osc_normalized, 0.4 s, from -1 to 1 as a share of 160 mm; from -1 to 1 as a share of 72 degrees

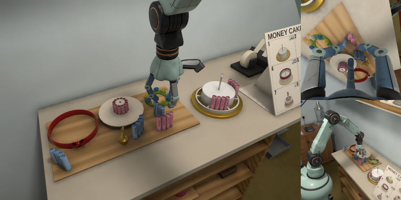R 433 -121 138, 1 -1 -100, -20 98 -1, 44, tips 0 -30 146, 26 15 147, -26 15 146. Base. Camera 70 250 552, 59 -50 -63, -66 -75 -3

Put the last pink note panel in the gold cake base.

[-0.012, 0.038, -0.158, -0.004, 0.001, 0.042, 0.39, 0.000, 0.000, 0.000, 0.000, 0.000, 0.000, 0.000, 0.000, 0.000, 0.000, 0.000, 0.000]
